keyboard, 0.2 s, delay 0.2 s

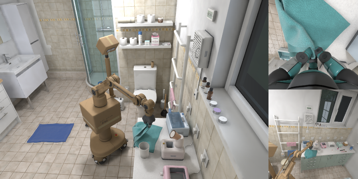R 84 1054 1085, 0 100 0, 93 0 -38, 2, tips 0 -10 119, 12 7 121, -10 6 120. Camera 1164, -2 54 84, 100 4 0

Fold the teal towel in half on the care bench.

> d13 f24 w12 z7
